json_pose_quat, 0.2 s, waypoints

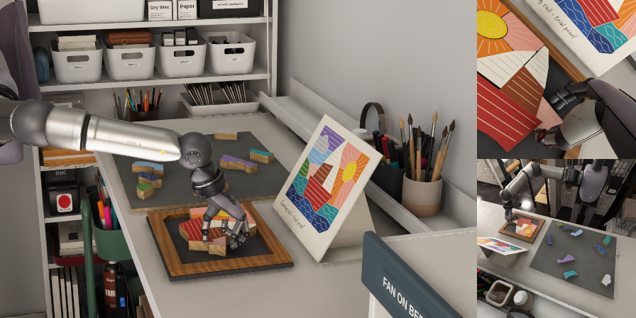R 479 -506 35, -24 10 -97, 96 -14 -25, 42, tips 13 12 104, 20 67 106, 6 67 105, -9 35 51. Base. Camera 120 -1856 675, 27 91 -32, 96 -28 0
{"arm": {"position": [0.479, -0.506, 0.035], "rotation": [0.117, -0.752, -0.647, 0.058], "gripper": 0.042, "thumb": [0.013, 0.012, 0.104], "index": [0.020, 0.067, 0.106], "middle": [0.006, 0.067, 0.105], "ring": [-0.009, 0.035, 0.051]}, "base": [0.000, 0.000, 0.000]}

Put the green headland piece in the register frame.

{"arm": {"position": [0.473, -0.506, 0.037], "gripper": 0.043, "index": [0.020, 0.066, 0.106], "ring": [-0.009, 0.034, 0.055]}, "base": [0.000, -0.001, 0.000]}
